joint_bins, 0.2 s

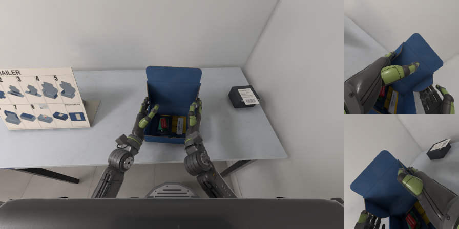R joints -12 10 -39 125 -58 -44 138, 422 -30 976, 75 65 -14, 66 -76 0, 44, tips 53 88 74, 26 140 100, 4 154 102, -18 146 96, -40 122 85. L joints -20 10 -17 125 23 -16 65, 406 47 965, 46 -88 -9, -89 -46 -5, 82, tips 77 -52 102, 28 -144 96, 5 -154 101, -18 -144 98, -40 -123 85. Torso joints 461. Base. Head 0 55. Camera 92 0 1419, 57 0 -82, 0 -100 0

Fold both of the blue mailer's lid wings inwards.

128 128 128 128 128 128 128 118 128 128 127 130 132 124 128 128 128 128 128 128 128 128 128 128 128 128 128 128 128 128 206 128 128 128 127 131 131 128 128 128 128 128 128 128 128 128 128 128 128 128 128 128
